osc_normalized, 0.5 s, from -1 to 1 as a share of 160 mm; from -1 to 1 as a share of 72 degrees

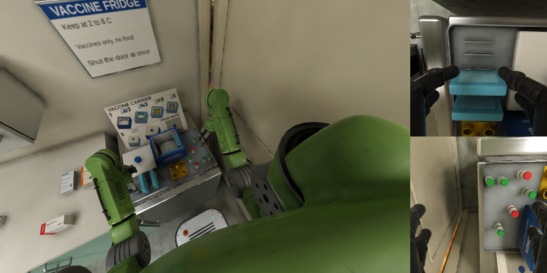R 445 -249 1055, 0 0 -100, 0 100 0, 126, tips 18 -74 147, 18 74 147, -18 74 147, -18 -74 147. L 430 207 958, 0 0 -100, 100 0 0, 47, tips 18 31 147, 18 -32 147, -18 -61 147, -18 58 147. Base. Camera 97 -31 1660, 50 -25 -83, -44 -90 0

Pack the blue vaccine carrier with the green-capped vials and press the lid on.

[0.000, 0.000, 0.000, 0.000, 0.000, 0.000, -1.00, 0.000, 0.000, 0.000, 0.000, 0.000, 0.000, 0.000, 0.000, 0.000, 0.000, 0.000, 0.000, -0.001, -0.055, -0.082, -0.002, 0.000, 0.004, 0.27, 0.000, 0.000, 0.000, 0.000, 0.000, 0.000, 0.000, 0.000, 0.000, 0.000, 0.000, 0.000, 0.000, 0.000, 0.000]
